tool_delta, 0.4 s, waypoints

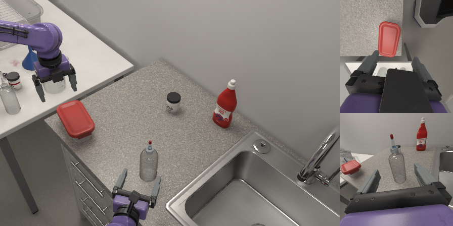R -14 860 531, 23 13 96, 97 0 -23, 94. L -301 757 779, 1 100 0, -84 1 -54, 94. Camera 975, 6 73 68, 100 -8 0

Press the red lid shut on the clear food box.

R500500500500500500500 L504518473499500500500
